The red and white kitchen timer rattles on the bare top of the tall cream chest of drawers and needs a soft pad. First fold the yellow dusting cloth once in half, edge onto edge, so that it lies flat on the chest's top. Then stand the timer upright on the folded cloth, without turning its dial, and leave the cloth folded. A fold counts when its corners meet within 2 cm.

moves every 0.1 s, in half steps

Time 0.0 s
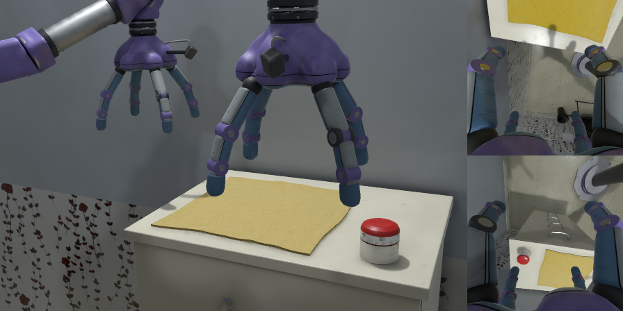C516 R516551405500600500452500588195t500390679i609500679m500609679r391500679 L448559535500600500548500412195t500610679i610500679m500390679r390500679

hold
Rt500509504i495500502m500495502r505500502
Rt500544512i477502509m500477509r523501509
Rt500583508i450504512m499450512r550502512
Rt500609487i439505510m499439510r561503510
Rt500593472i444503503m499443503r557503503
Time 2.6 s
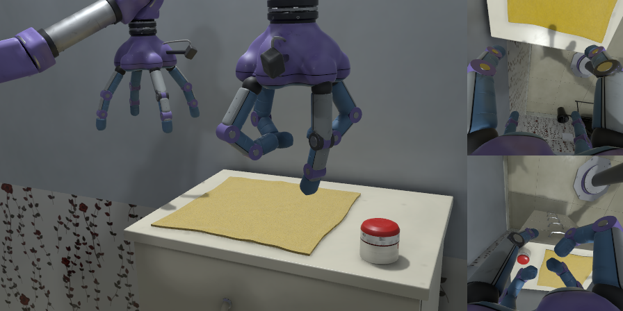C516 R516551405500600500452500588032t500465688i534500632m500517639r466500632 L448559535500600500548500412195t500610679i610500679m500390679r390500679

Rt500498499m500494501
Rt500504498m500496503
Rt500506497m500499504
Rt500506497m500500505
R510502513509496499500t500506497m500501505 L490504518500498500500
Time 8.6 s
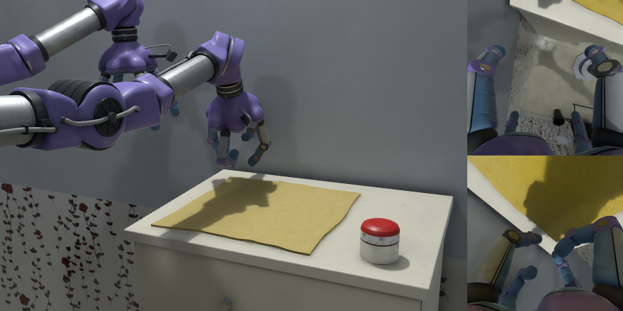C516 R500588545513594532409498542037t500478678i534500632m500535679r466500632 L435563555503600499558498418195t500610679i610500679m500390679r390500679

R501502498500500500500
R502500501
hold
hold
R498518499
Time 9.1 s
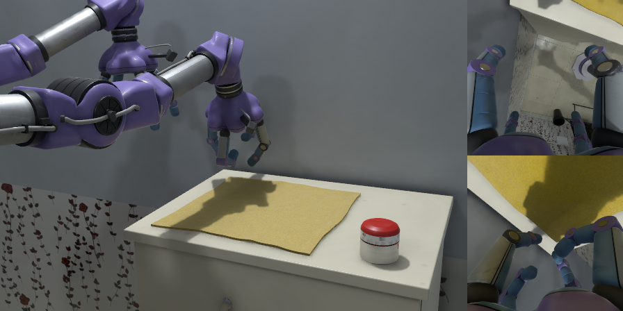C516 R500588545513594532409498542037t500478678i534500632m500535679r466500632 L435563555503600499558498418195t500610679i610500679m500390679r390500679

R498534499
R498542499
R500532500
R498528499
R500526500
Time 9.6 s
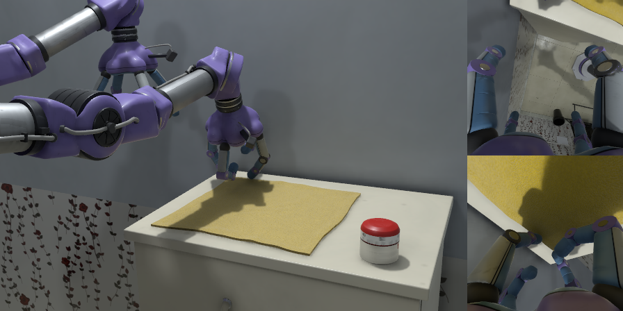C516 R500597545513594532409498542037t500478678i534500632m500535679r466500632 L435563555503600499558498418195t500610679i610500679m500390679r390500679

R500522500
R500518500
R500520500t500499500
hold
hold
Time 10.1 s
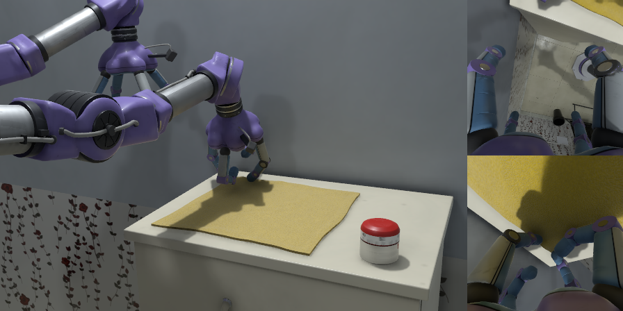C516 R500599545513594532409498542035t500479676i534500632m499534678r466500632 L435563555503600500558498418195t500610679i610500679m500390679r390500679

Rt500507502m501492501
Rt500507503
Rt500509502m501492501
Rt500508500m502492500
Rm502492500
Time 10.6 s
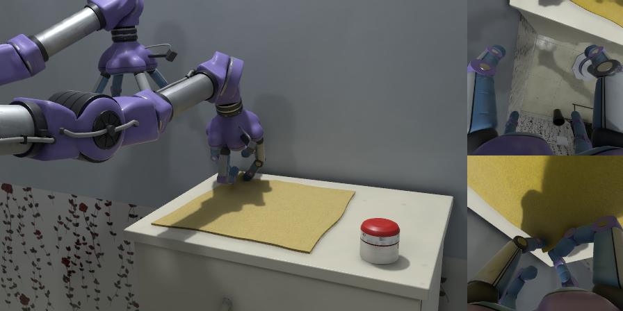C516 R500598545513594532409498542010t500493677i534500632m498523678r466500632 L435563555503600500558498418195t500610679i610500679m500390679r390500679

Rm502492500
Rm502492500
Rt500500499m502492499
Rm502492499
Rm503491498
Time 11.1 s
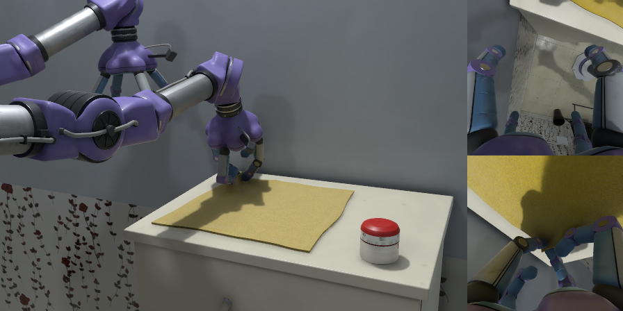C516 R500598545513594533409498542003t500492677i534500632m497514679r466500632 L435563555503600500558498418195t500610679i610500679m500390679r390500679

Rt500502499m503490497
hold
Rt500503499
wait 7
R504504495500500500500
R506488496503500497500
R511468496504500495500
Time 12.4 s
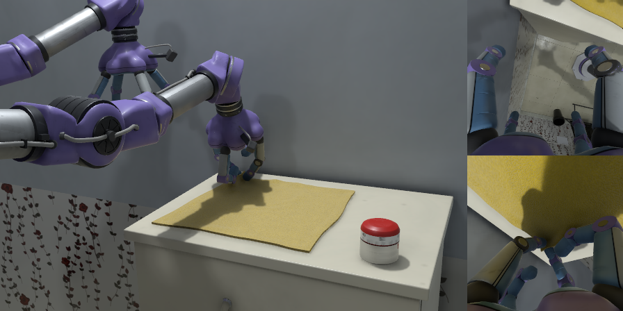C516 R500597545514593534409498542003t500491678i534500632m497513680r466500632 L436563555503600499558498418195t500610679i610500679m500390679r390500679

R514452497504502495500
R531450489503502497500
R548458479502500496500
R567468470502500496500
R580478467502502494500
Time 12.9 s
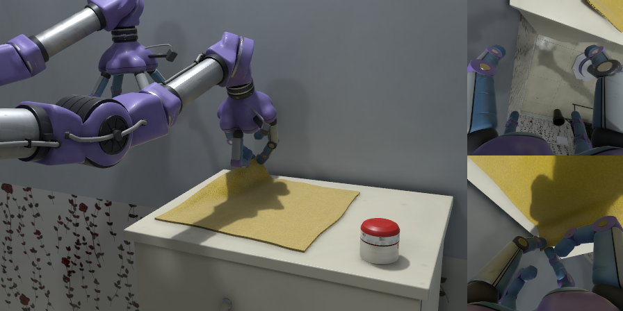C516 R510586541517592536409501542003t500491678i534500632m497513680r466500632 L435563555503600499558498418195t500610679i610500679m500390679r390500679

R588488464506504492500
R588494462511504490500
R586502461510502491500
R583506464508502492500
R574508469508502492500
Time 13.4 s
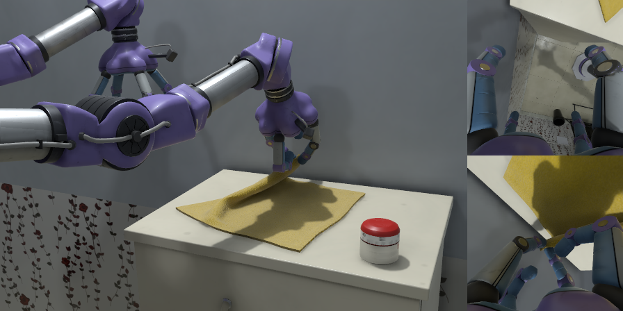C516 R534585531525588542411504545003t500490678i534500632m497513680r466500632 L435563555503600499558498418195t500610679i610500679m500390679r390500679

R564512473506502492500
R556516476505502493500
R547514481
R527508488
R511502496501500498500
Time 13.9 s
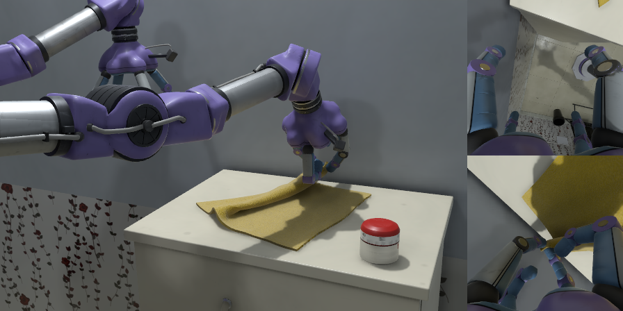C516 R547588526528585544411506546003t500490678i534500632m497513680r466500632 L435563555503600500558498418195t500610679i610500679m500390679r390500679

hold
hold
hold
hold
R508494497503506499500
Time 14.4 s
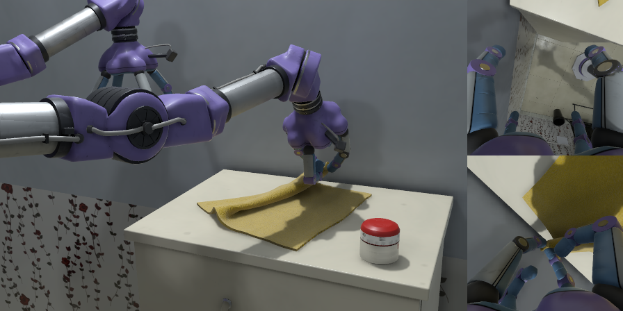C516 R547588526529585545411506546003t500490678i534500632m497513680r466500632 L435563555503600499558498418195t500610679i610500679m500390679r390500679

R518490493503512499500
R524494489503514499500
R524498491503514497500
R521506492503514497500
R518508493503512499500
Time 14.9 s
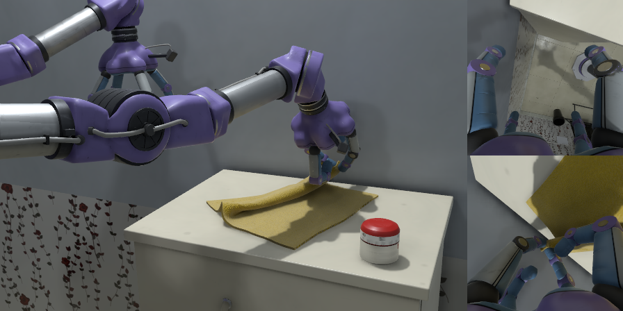C516 R553588523536583543418506557003t500490678i534500632m498513680r466500632 L435563555503600500558498418195t500610679i610500679m500390679r390500679

R512506497501508498500
R504502500
hold
hold
R500500500
R500498500
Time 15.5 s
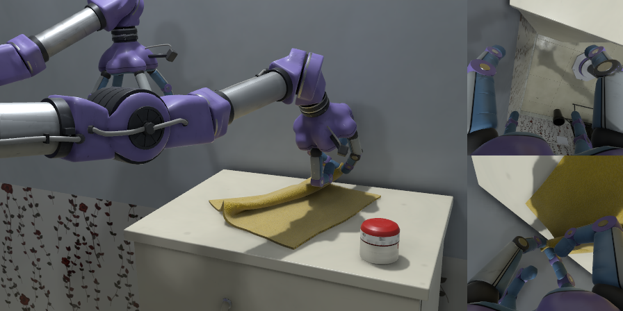C516 R554588523537583542420506559003t500490678i534500632m498513680r466500632 L435563555503600499558498418195t500610679i610500679m500390679r390500679

R502486501
R504474502503502499500
R512472498503506497500
R520484493505508498500
R523498492505508498500
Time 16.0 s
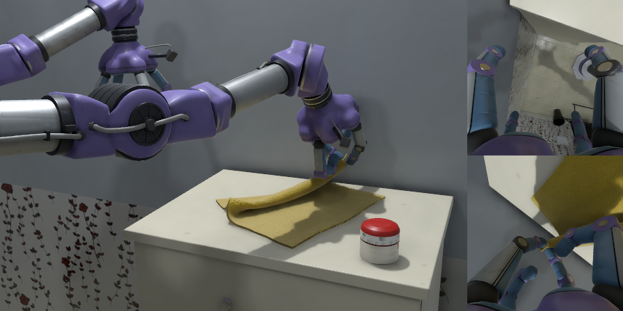C516 R558583522540581543422505563003t500490679i534500632m498513680r466500632 L435563555503600499558498418195t500610679i610500679m500390679r390500679

R520516489506508496500
R516526489504506495500t500504498
R513528490503506497500
R508516497
hold
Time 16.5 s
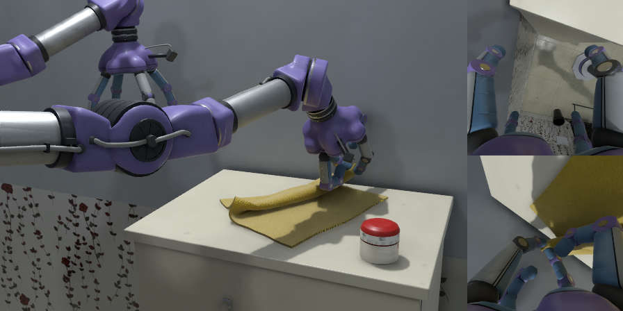C516 R561588521544579543425505566003t500490679i534500632m498513680r466500632 L435563555503600499558498418195t500610679i610500679m500390679r390500679

R500500500
hold
R500502500
hold
hold
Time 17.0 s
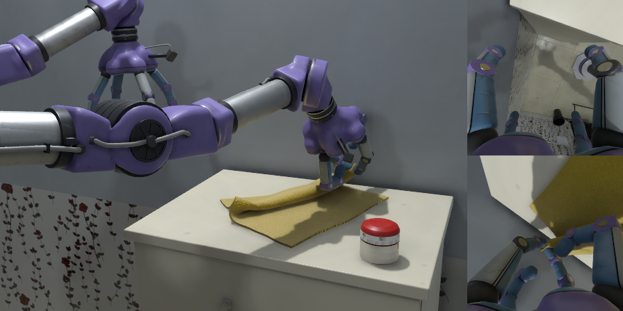C516 R561588521544579543425505566003t500490679i534500632m498513680r466500632 L435563555503600499558498418195t500610679i610500679m500390679r390500679

Rt500488502m502508501
Rt500486503
Rt500486502
Rt500492500m500508500
Rt500497498m500508500
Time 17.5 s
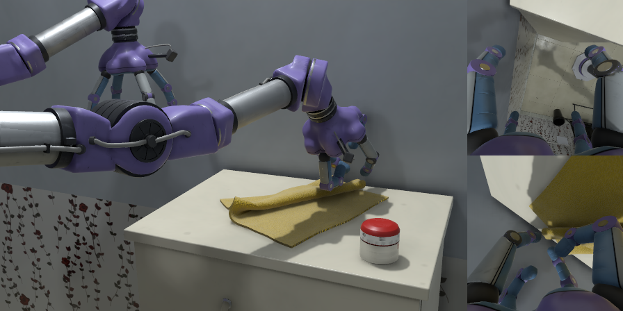C516 R561588521544579543425505566028t500474681i534500632m500522680r466500632 L435563555503600499558498418195t500610679i610500679m500390679r390500679

Rt500502497m500508500
Rt500504497m500508500
Rm500508499
Rm500507499
hold
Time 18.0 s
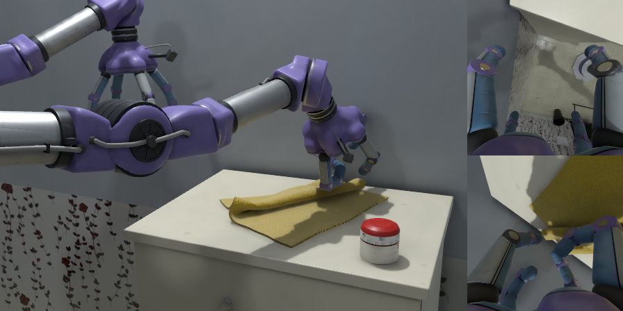C516 R561588521544579543425505566035t500478677i534500632m500533679r466500632 L435563555503600499558498418195t500610679i610500679m500390679r390500679

hold
R492478499
R480460496497502501500
R458458491493508506500
R438468486491514511500t500499500
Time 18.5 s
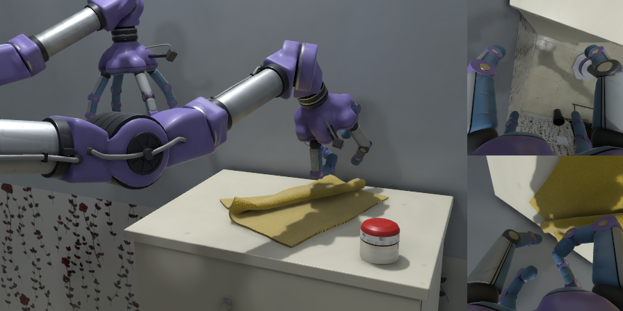C516 R555581519544581539428505569037t500478677i534500632m500535679r466500632 L435563555503600499558498418195t500610679i610500679m500390679r390500679

R420480483488520517500
R409490483485522520500
R404496480484524521500
R402500480486524522500
R400504479488524523500
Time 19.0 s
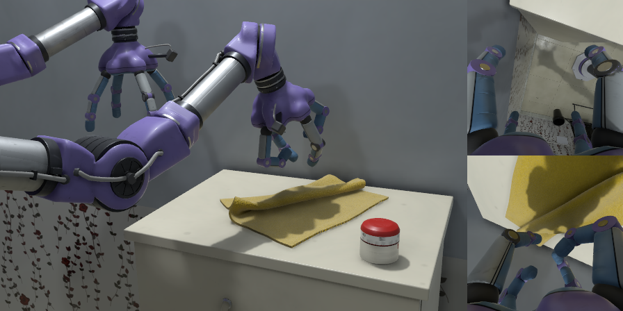C516 R530580513536591523443502582038t500477677i534500632m500535679r466500632 L435563555503600499558498418195t500610679i610500679m500390679r390500679

R402506480488522523500
R402508480488522523500
R405510479490522522500
R411516479491522520500
R421522481492520518500
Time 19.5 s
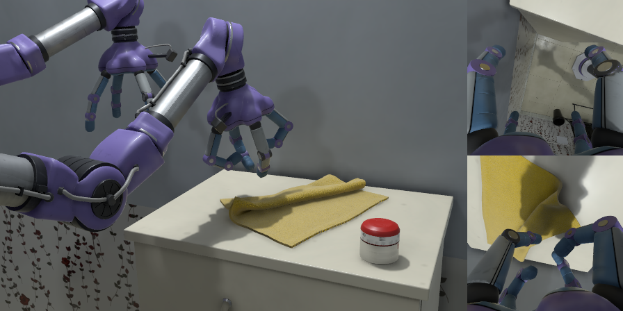C516 R505583507523597511460499592038t500477677i534500632m500535679r466500632 L435563555503600499558498418195t500610679i610500679m500390679r390500679

R430524485495518515500
R440524487496514514500
R465516491498508510500
hold
hold
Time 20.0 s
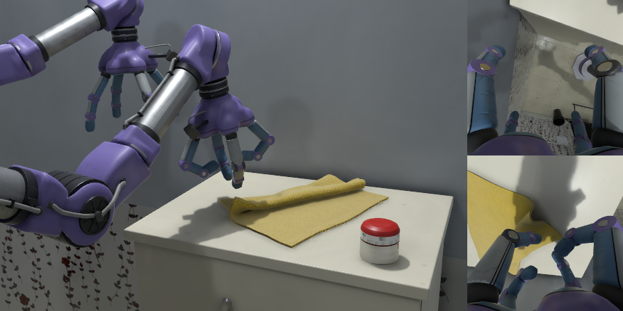C516 R495587504516598508468498595038t500477677i534500632m500535679r466500632 L435563555503600499558498418195t500610679i610500679m500390679r390500679

R499500502
hold
hold
R500518500498500504500
R500536500498500506500
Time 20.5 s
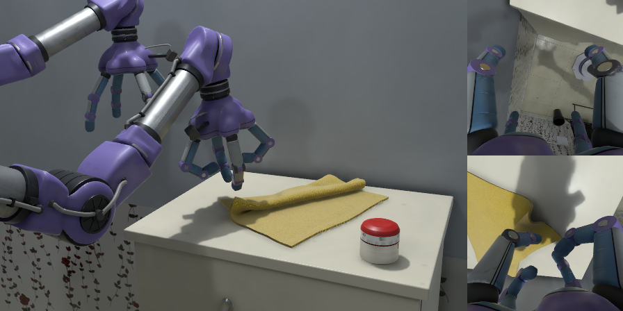C516 R495589504514599507468498595038t500477677i534500632m500535679r466500632 L435563555503600499558498418195t500610679i610500679m500390679r390500679

R500542500
R500536500499500502500
R500530500
R500526500
R500524500
